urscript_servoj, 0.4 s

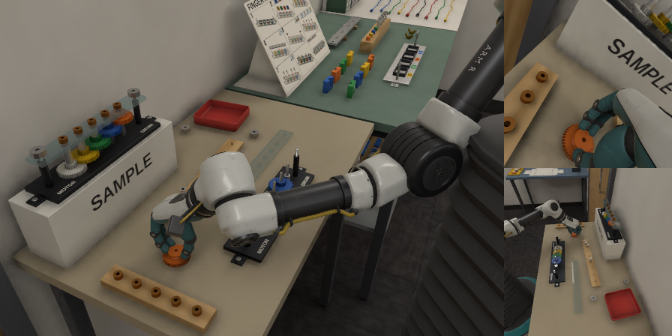R joints 28 -5 62 -35 -65 58, 583 -260 24, 3 0 -100, 67 -74 2, 23, tips 15 27 124, 23 66 125, 6 66 125, -10 42 57, -22 42 51. Torso joints 407. Base. Camera 605 302 608, -23 -77 -59, -96 28 0
servoj([0.4838, -0.0867, 1.0813, -0.6165, -1.1357, 1.0050])
rq_move(193)
set_thumb([0.015, 0.027, 0.124])
set_index([0.023, 0.066, 0.125])
set_middle([0.006, 0.066, 0.125])
set_ring([-0.010, 0.042, 0.057])
set_little([-0.022, 0.042, 0.051])
set_torso([0.407])
set_base([0.000, 0.000, 0.0000])

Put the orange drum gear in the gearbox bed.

servoj([0.4888, -0.0968, 1.1905, -0.6012, -1.2307, 0.9392])
rq_move(233)
set_thumb([0.015, 0.036, 0.122])
set_index([0.023, 0.062, 0.124])
set_middle([0.006, 0.061, 0.124])
set_ring([-0.011, 0.043, 0.056])
set_base([0.000, 0.000, 0.0005])
